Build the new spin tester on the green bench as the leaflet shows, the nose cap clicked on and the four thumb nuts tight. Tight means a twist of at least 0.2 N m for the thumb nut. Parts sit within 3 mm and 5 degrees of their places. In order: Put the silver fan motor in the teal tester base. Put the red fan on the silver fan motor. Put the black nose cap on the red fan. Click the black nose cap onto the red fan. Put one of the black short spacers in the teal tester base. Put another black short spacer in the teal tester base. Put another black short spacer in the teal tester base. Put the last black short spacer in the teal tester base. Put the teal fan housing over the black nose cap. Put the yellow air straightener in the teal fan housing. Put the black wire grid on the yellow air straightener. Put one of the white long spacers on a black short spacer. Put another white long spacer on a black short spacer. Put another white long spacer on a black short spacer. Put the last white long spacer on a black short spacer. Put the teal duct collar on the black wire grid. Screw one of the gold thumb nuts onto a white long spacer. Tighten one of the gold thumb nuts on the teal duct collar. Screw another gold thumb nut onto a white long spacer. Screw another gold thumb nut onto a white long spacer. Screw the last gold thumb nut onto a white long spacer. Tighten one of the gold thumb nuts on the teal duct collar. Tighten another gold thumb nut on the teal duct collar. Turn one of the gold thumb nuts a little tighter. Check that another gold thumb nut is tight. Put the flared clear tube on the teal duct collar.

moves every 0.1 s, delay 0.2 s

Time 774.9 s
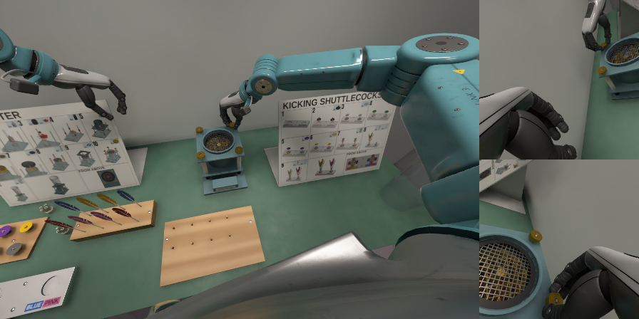C553 R492593361501600500423500564017t515531624i521561625m504564625e579530322 L410568345500600500444500417019t515470625i521436626m504436625e391548261 E481553

R500500501500529500500t501513496i500491497
R501500500500529500500t500511497i500492498e484497504
R501500500500529500500t500509497i499494498m500494498
R501500500500529500500
R501500500500529500500t500511497i499492497
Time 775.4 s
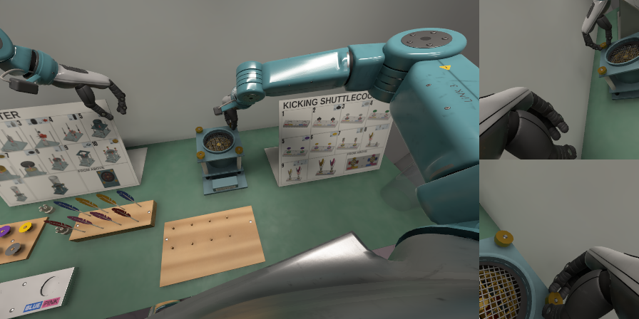C553 R492592361500600500466500594017t516531624i522561625m504564625e572528323 L410568344500600500444500417019t515470625i521436626m504436625e391548261 E481553

R501500500500528500500t501513496i499491497
R501500500500528500500t501514496m500493497e474499501
R501500500500529500500
R501500499500529500500t500514496
R501501499499529500500
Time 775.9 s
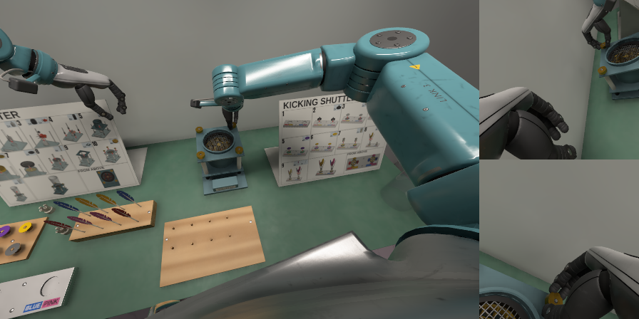C553 R492592362500600501517499599017t516530624i521561625m504563625e561529325 L410568345500600500444500417019t515470625i521436626m504436625e391549261 E481553

R501500499499529499500
R501500499499529499500e473503498
R501501499499528500500
R501501499500526500500
R501501499500523500500
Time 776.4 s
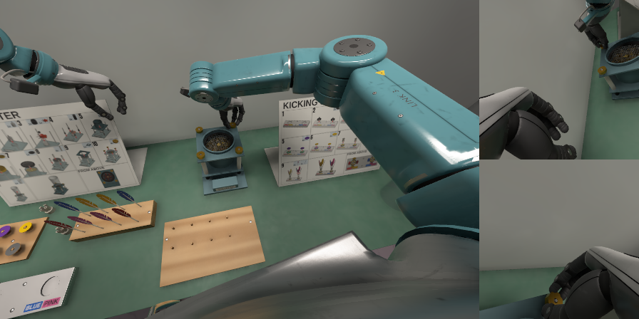C553 R492592362500600501564499577016t516531624i521561625m504563625e547531324 L410568344500600500444500417019t515470625i521436626m504436625e392548261 E481553

R501501498499518500500
R500501498499513500500
R500501498499507500500
R500501498499503500500
Rt498514496m501494498
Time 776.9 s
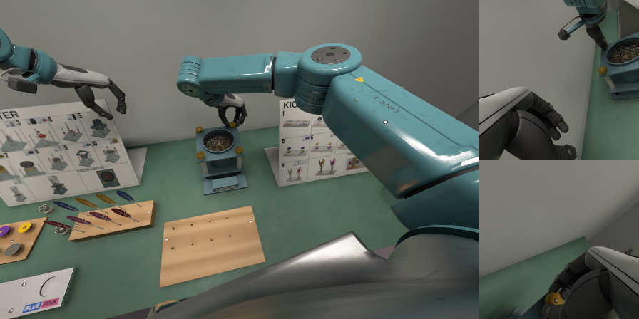C553 R492592362500600501586499551016t516531624i521561625m504563625e538534322 L410568344500600500444500417019t515470625i521436626m504436625e391548261 E481553

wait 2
Rt499510497i500494498m500496498
Rt500503499i500498499m500499499
Rt500499500i500501500m500501500
Rt500499500i500501500m500501500
Rt499498500i500502500m500502500
Rt499498500i500502500m500503500
Rt499495500i499506500m500505500
Rt499496500i499507500
